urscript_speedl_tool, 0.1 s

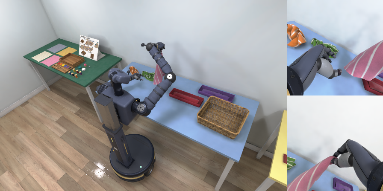R 74 844 1486, 25 90 34, 53 -43 74, 0, tips 14 39 126, 16 53 126, 6 45 63, -11 43 56, -22 42 51. L -134 1175 1524, 90 43 -10, -10 0 -99, 27, tips 15 -18 125, 15 -76 125, 6 -43 74, -10 -40 66, -22 -39 59. Base. Camera 1336, -7 69 72, 99 10 0

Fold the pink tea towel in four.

speedl(in_tool([0.000, 0.000, 0.000, 0.00, 0.00, 0.00]), a=5) # right
rq_move(255) # right
set_thumb([0.000, 0.000, 0.000]) # right
set_index([0.000, 0.000, 0.000]) # right
set_middle([0.000, 0.000, 0.000]) # right
set_ring([0.000, 0.000, 0.000]) # right
set_little([0.000, 0.000, 0.000]) # right
speedl(in_tool([0.000, 0.000, 0.000, 0.00, 0.00, 0.00]), a=5) # left
rq_move(184) # left
set_thumb([0.000, 0.000, 0.000]) # left
set_index([0.000, 0.000, 0.000]) # left
set_middle([0.000, 0.000, 0.000]) # left
set_ring([0.000, 0.000, 0.000]) # left
set_little([0.000, 0.000, 0.000]) # left
set_base([0.000, 0.000, 0.00])
